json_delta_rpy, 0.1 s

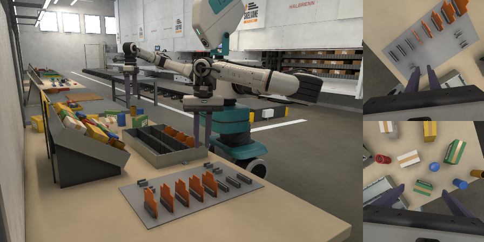R 412 -367 1037, 0 0 -100, -50 -87 0, 128. L 342 339 965, 0 0 -100, 94 -35 0, 24. Base. Camera 747 1058 1259, -40 -88 -25, -91 41 1

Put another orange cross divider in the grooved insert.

{"left": {"position": {"x": 3.6, "y": 13.7, "z": 0.0}, "rotation": {"roll": 0.0, "pitch": 0.2, "yaw": 4.0}}}
